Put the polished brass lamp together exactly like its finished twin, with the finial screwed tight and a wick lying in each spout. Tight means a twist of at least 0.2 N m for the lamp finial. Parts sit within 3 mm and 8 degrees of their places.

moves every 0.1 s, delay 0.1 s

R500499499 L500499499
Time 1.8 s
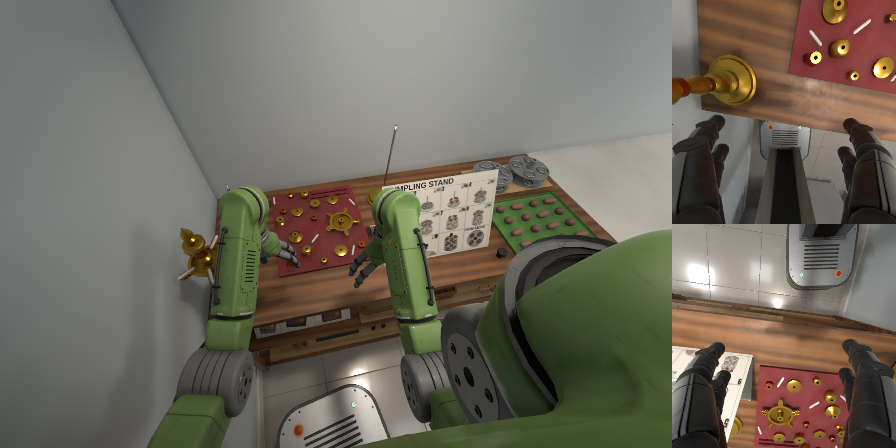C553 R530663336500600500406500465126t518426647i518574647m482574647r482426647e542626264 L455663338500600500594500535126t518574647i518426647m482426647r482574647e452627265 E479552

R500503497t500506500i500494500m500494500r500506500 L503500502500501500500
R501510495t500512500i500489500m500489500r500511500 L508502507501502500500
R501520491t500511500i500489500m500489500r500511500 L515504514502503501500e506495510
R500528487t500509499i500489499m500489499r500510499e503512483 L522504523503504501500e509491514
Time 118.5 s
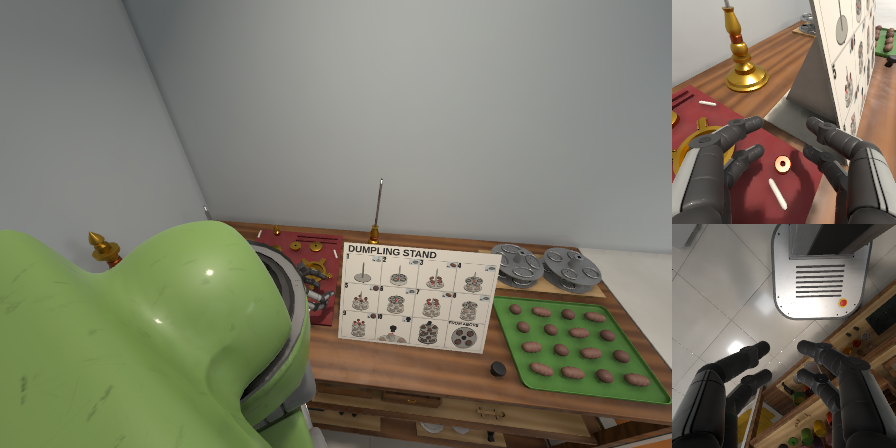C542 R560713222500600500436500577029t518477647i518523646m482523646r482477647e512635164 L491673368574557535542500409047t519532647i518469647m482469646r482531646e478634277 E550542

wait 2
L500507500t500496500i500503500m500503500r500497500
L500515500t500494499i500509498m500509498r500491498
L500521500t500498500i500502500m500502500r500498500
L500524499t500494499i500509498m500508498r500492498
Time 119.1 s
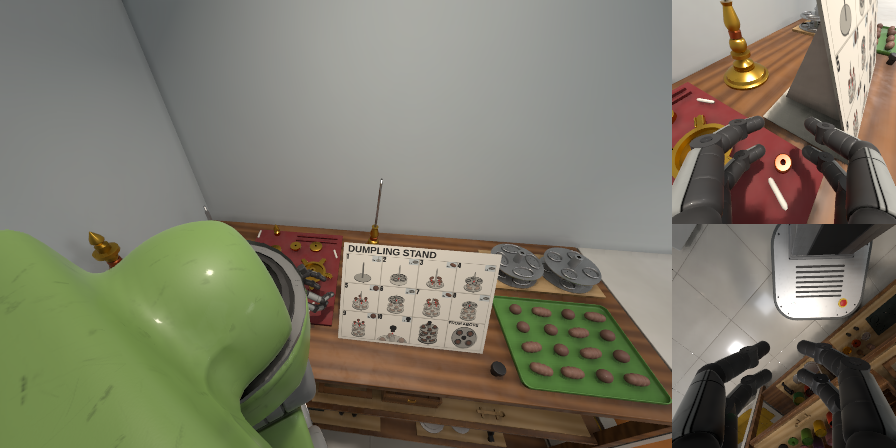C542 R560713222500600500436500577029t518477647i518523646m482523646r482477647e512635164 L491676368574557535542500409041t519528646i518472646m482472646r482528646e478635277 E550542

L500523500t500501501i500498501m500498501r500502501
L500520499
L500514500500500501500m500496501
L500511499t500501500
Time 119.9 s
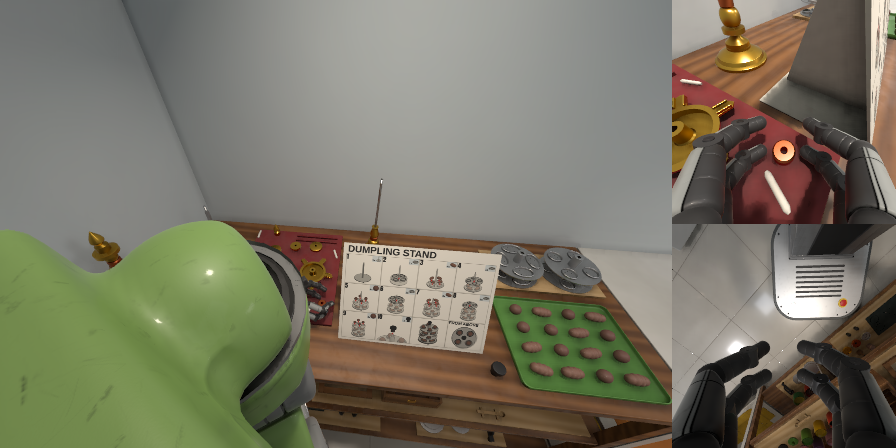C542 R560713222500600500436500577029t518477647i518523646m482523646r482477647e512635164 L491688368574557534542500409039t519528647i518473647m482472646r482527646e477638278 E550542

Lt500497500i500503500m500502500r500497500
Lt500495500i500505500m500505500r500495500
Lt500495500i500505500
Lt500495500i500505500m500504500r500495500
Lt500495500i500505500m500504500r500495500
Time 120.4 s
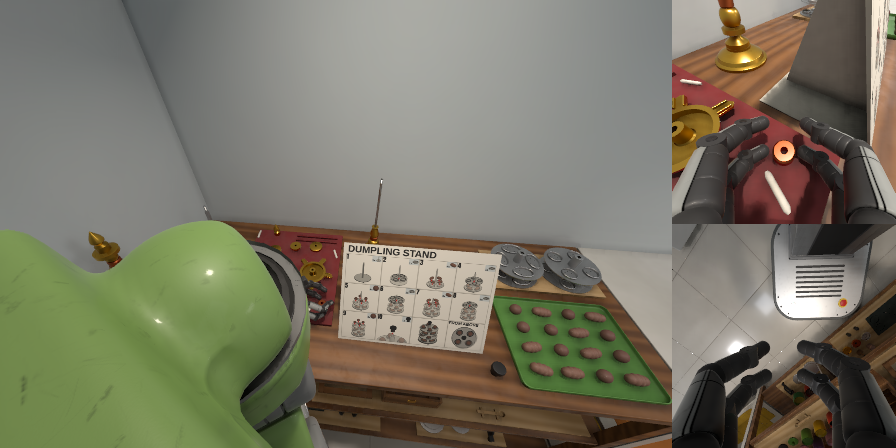C542 R560713222500600500436500577029t518477647i518523646m482523646r482477647e512635164 L491688368574557534542500409031t519524647i518476647m482476646r482524646e477638278 E550542

Lm500504500
Lt500494498i500509498m500508498r500492498
Lt500488495i500517493m500517493r500483493
Lt500501500i500499500m500502500r500499500
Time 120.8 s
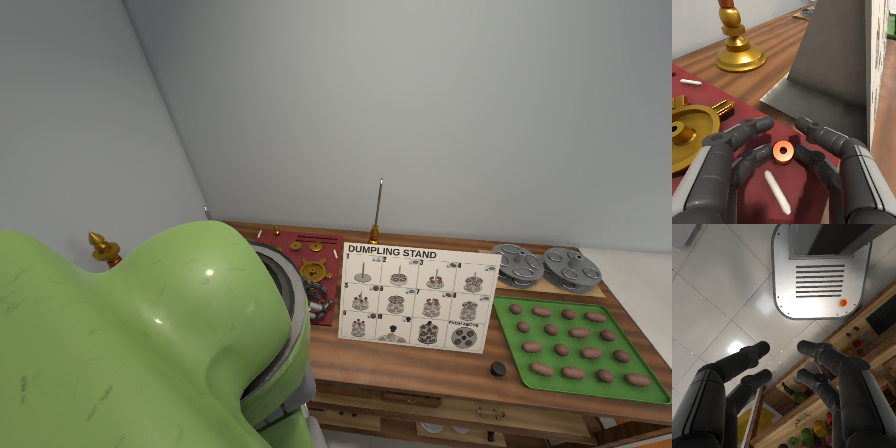C542 R560713222500600500436500577029t518477647i518523646m482523646r482477647e512635164 L491688368574557534542500409020t519518646i518482646m482479646r482520647e477638278 E550542

Li500494502m500502501
Lt500507503r500499501
Lm500503500r500498500
Lm500504500
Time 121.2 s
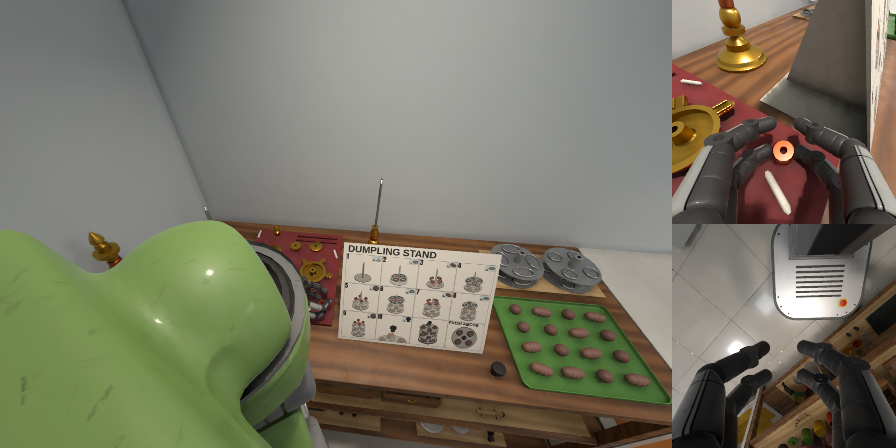C542 R560713222500600500436500577029t518477647i518523646m482523646r482477647e512635164 L491688368574557534542500409019t519518646i518483646m482479647r482521647e477638278 E550542

Lm500504499r500497499
hold
Lm500504499r500496499
hold
L500498499m500505498r500495499
L500496499
L501490500
L500483501r500494498
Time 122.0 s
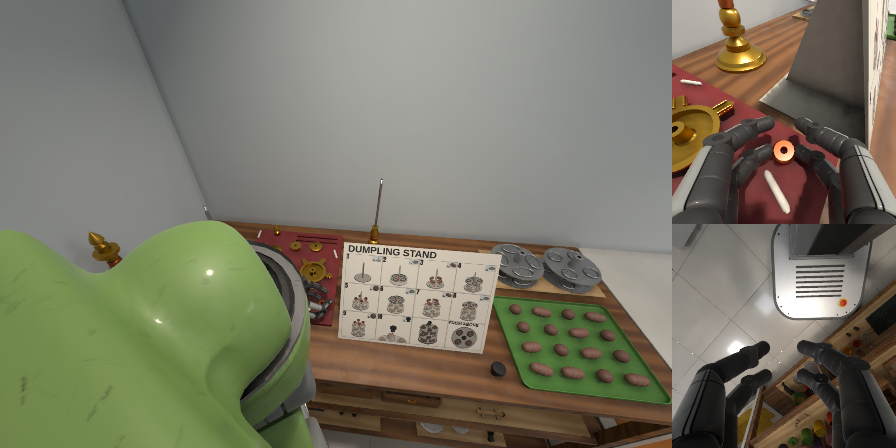C542 R560713222500600500436500577029t518477647i518523646m482523646r482477647e512635164 L491687368574557534542500409021t519519647i518482646m482480647r482520647e477638278 E550542

L496475505
L491469511m500505498
L487461521501500499500m500506498r500494498
L486456528501500498500
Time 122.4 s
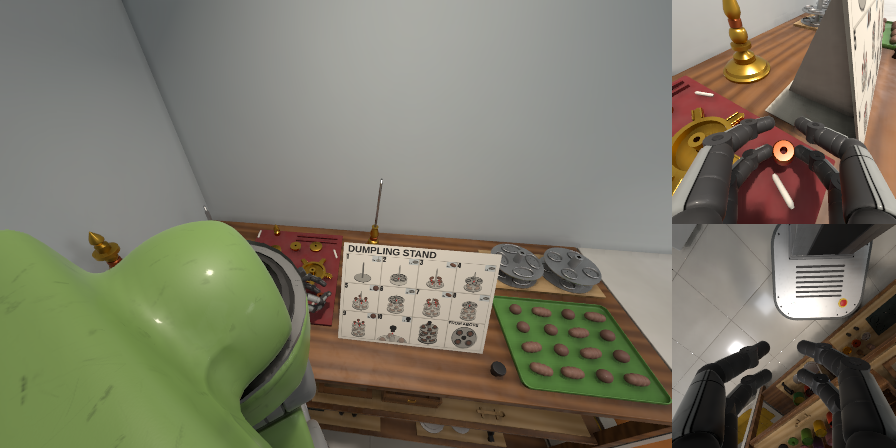C542 R560713222500600500436500577029t518477647i518523646m482523646r482477647e512635164 L489678370574558534542500409021t519519647i518482646m482480647r482520647e476635280 E550542

L489452532500499498500r500493498
L495450532500497499500
L504448531500496500500m500507498e492488524
L511447529501497500500
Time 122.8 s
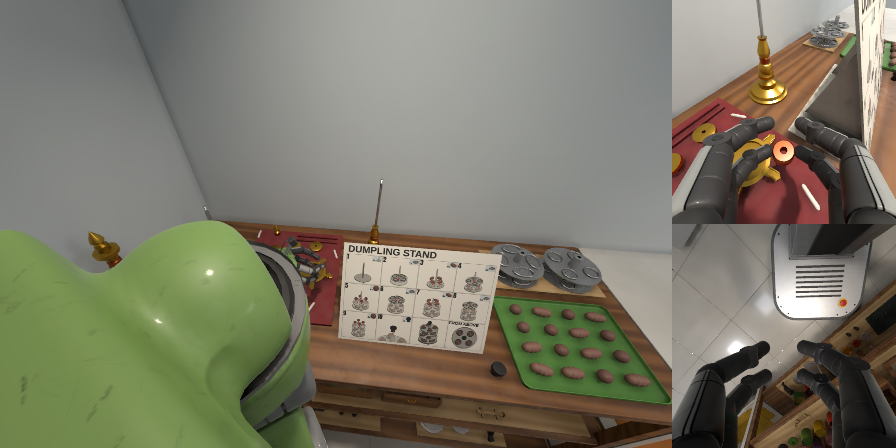C542 R560713222500600500436500577029t518477647i518523646m482523646r482477647e512635164 L485658383575556536544500410021t519519647i518482646m482480647r482520647e471630291 E550542

L516447528501497500500
L520448527r500492498
L524450525500499500500m500508498
L526450524500501501500r500492497
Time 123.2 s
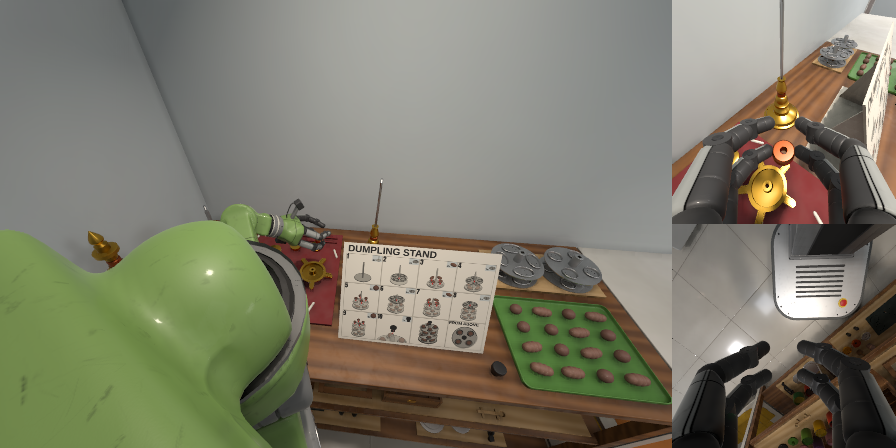C542 R560712222500600500436500577029t518477647i518523646m482523646r482477647e512635164 L491636395573556539547500412021t519519647i518482646m482480647r482520647e470623301 E550542

L529451523500502501500
L531452522500503501500
L532453521500505500500m500509498
L532456521500507500500
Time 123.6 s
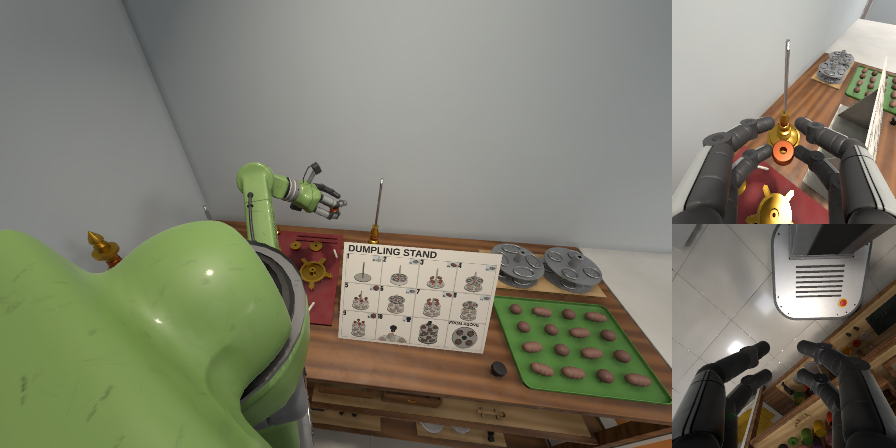C542 R560712222500600500436500577029t518477647i518523646m482523646r482477647e512635163 L503616405574557537545500410021t519519647i518482646m482480647r482519646e471613314 E550542

L529462519501508500500r500492498
L524468515501508500500m500510497
L518478511500507500500
L513485507501505500500
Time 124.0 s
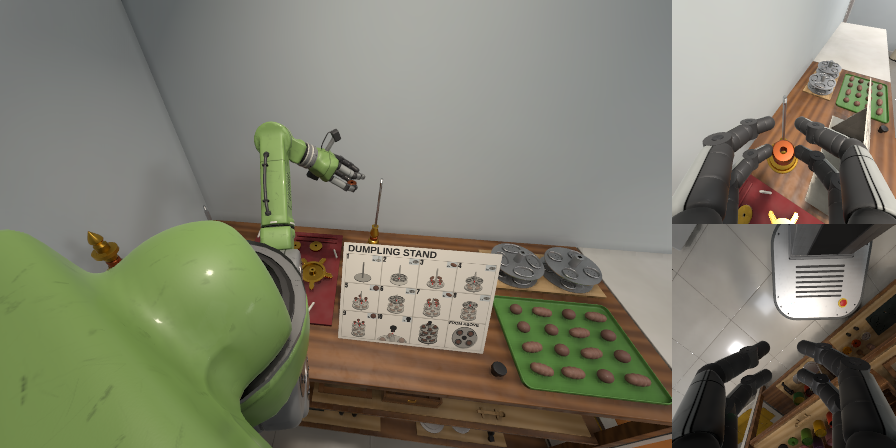C542 R559712221500600500436500577029t518477647i518523646m482523646r482477647e512635163 L515600413577557528534500406021t519519647i518482646m482480647r482520647e473600328 E550542

L507493502501502500500r500491497
L502497499m500510496
Lr500490497
hold
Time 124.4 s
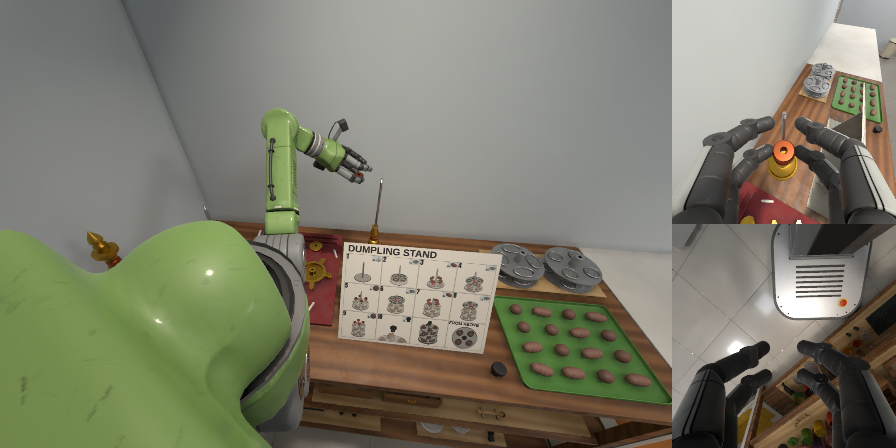C542 R560712221500600500436500577029t518477647i518523646m482523646r482477647e512635163 L519597415578557524530500405021t519519647i518482646m482481647r482520647e474596332 E550542

hold
hold
Lr500489497
L500498498
L500498497
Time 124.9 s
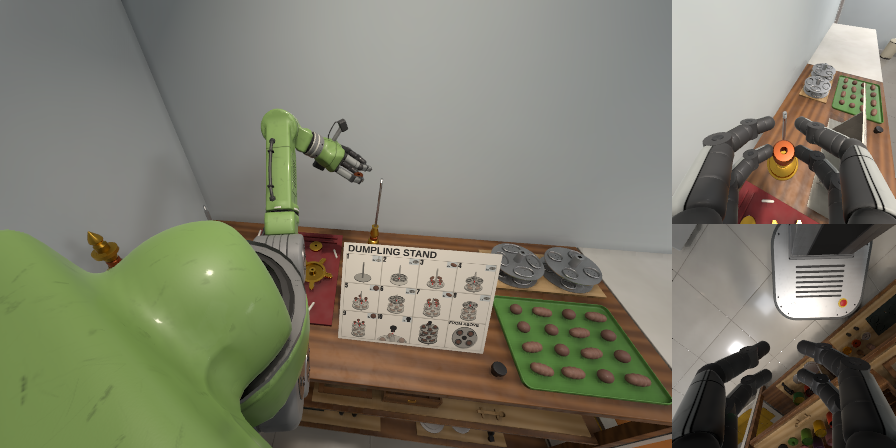C542 R560712221500600500436500577029t518477647i518523646m482523646r482477647e512635163 L519597415578557525530500405021t519519647i518482646m482481647r482520647e474596332 E550542

L500498497m500510496
hold
Lm500511496r500489496
hold
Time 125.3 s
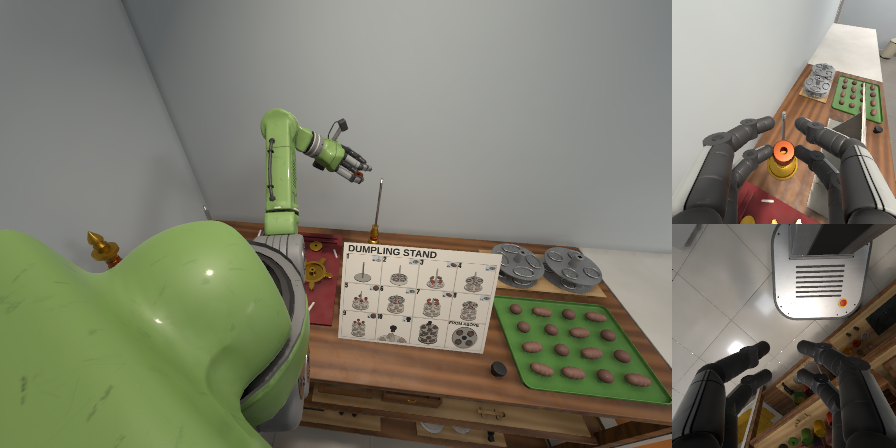C542 R560712222500600500436500577029t518477647i518523646m482523646r482477647e512635163 L519596415578557525530500405021t519519647i518482646m482481646r482520647e474596331 E550542

L505499500m500511497r500488496
L513498502
L523498505
L530498508
L532500509
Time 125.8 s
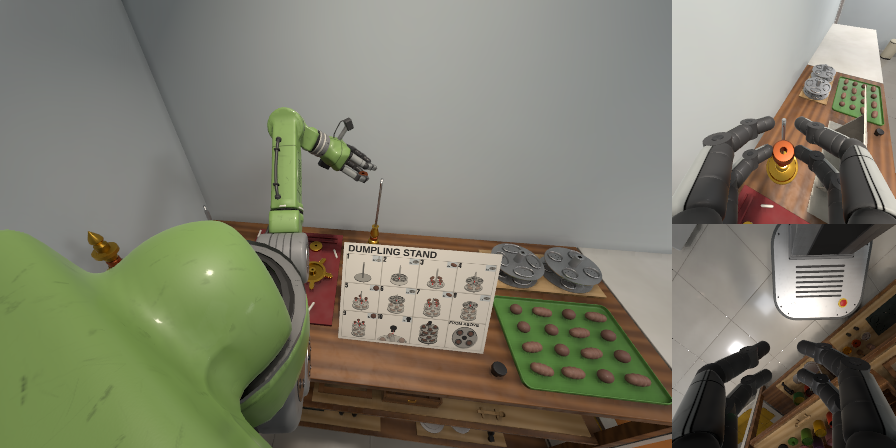C542 R560712222500600500436500577029t518477647i518523646m482523646r482477647e512635163 L524596417578557524530500405021t519519647i518482646m482480647r482519647e477595333 E550542

Re500499500 L529501508m500512496r500488496e514501509
L522502505
L514503502
L507504500
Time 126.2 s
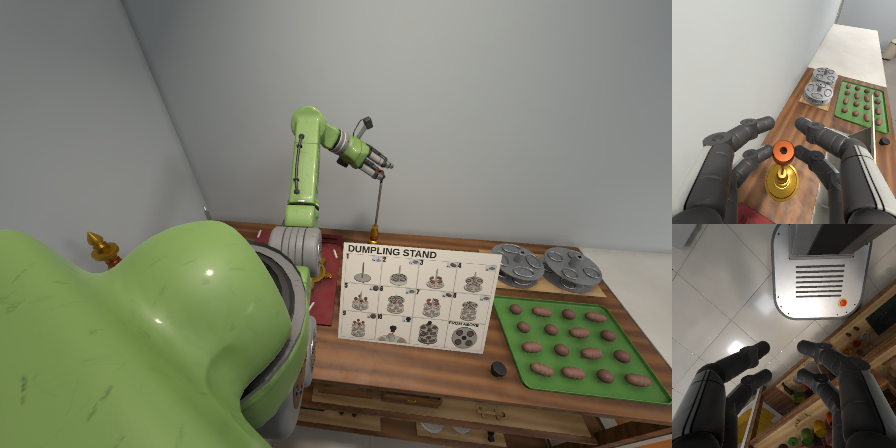C542 R559713221500600500436500577029t518477647i518523646m482523646r482477647e511635163 L535597420578558524530500404021t519519647i518482646m482480647r482519647e482595336 E550542

L502506499
L500507498m500513496r500487496
L500507498
L500509498
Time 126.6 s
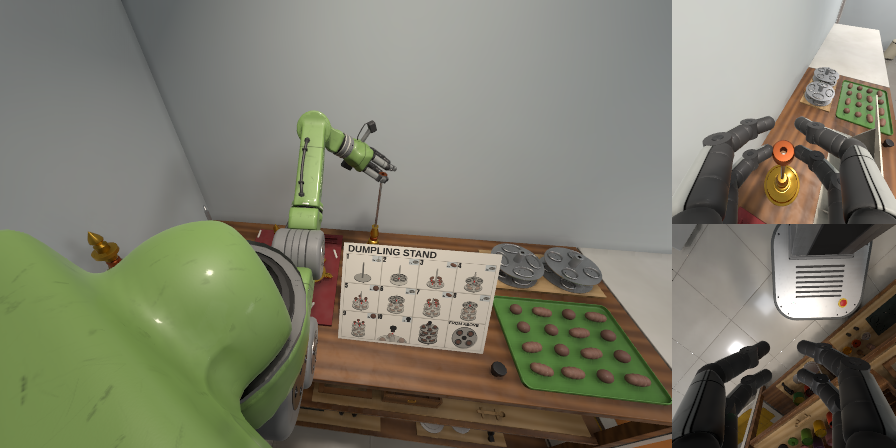C542 R559712222500600500436500577029t518477647i518523646m482523646r482477647e512635163 L537600421578557524530500405021t519519647i518482646m482480647r482519647e483597336 E550542

L500514498
L500524498
L500533499
L500542499
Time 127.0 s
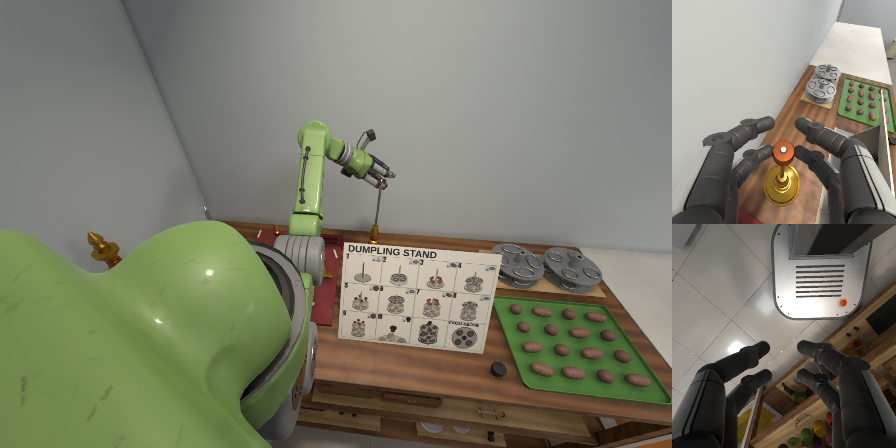C542 R560712222500600500436500577029t518477647i518523646m482523646r482477647e512635163 L537607421578557525530500405021t519519647i518482646m482481647r482519647e483601335 E550542

L500546499m500514496
L500548498
L500545498500500500500
L500540498r500486495
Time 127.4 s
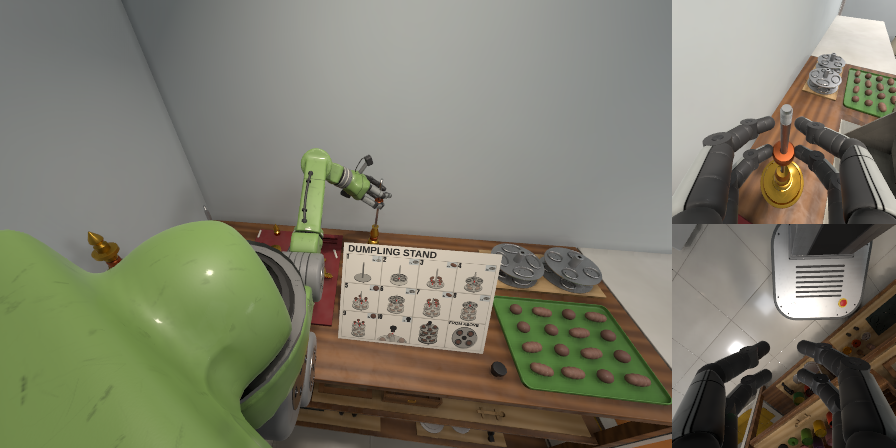C542 R560712222500600500436500577029t518477647i518523646m482523646r482477647e512635163 L537626421578557524530500405021t519519647i518482646m482481647r482519647e483610331 E550542

L500535499m500514495
L500529499
L500525498
L500520498
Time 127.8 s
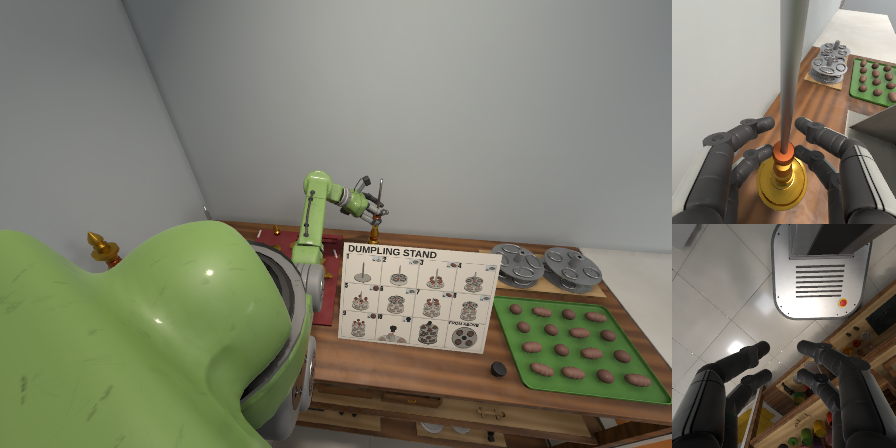C542 R560712222500600500436500577029t518477647i518523646m482523646r482477647e512635163 L537642421578557524530500404021t519519647i518482646m482481647r482519647e482615330 E550542

L500514498
L500508499
L500503499
hold
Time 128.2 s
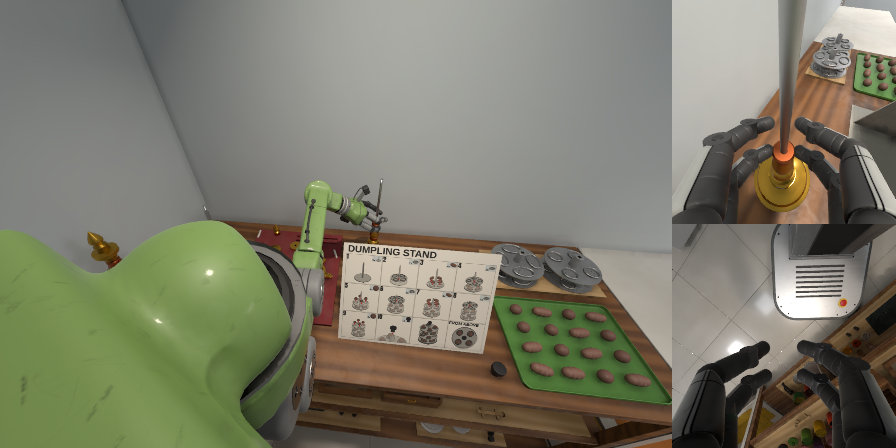C542 R559712222500600500436500577029t518477647i518523646m482523646r482477647e512635163 L537649421578557524530500405021t519519647i518482646m482481647r482519647e482618329 E550542

Lm500514495r500485495
hold
Lt500505500i500494500m500508495r500491495
Lt500511500i500488500m500501496r500498496
Lt500515500i500484500m500494497r500506497
